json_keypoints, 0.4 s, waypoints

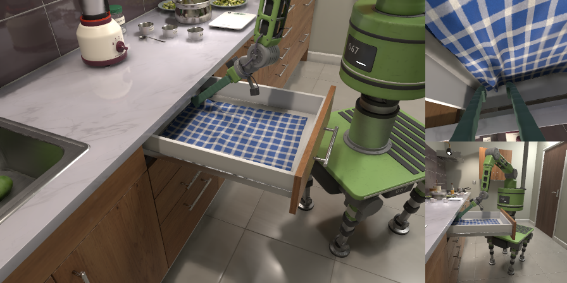R 718 -174 807, 45 -59 -67, 81 59 2, 64. Camera 1032 887 1440, -24 -75 -61, -94 33 -4
{"arm": {"points": [664.9, -103.2, 887.0, 684.4, -198.9, 805.7, 752.3, -149.9, 807.4]}}

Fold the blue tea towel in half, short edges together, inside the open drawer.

{"arm": {"points": [668.0, -117.1, 873.5, 692.3, -209.1, 792.3, 749.5, -168.4, 793.7]}}
